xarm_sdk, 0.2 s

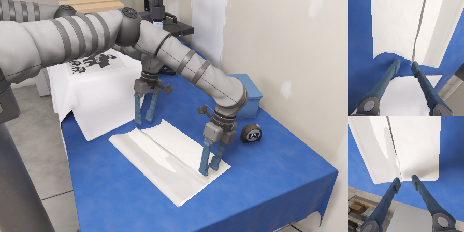R 488 -442 46, -23 1 -97, 97 -2 -23, 35. L 498 -99 47, -23 1 -97, -97 3 23, 34. Camera 7 -785 664, 56 59 -59, 73 -69 1
right.set_servo_cartesian([487.9, -442.4, 46.2, -166.7, 0.0, 88.6])
right.set_gripper_position(237)
left.set_servo_cartesian([498.0, -99.4, 46.5, 166.7, 0.1, -92.0])
left.set_gripper_position(236)

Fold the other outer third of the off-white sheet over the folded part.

right.set_servo_cartesian([536.3, -442.9, 44.3, -175.1, -0.2, 88.7])
left.set_servo_cartesian([546.1, -104.7, 44.0, 175.0, -0.1, -92.0])
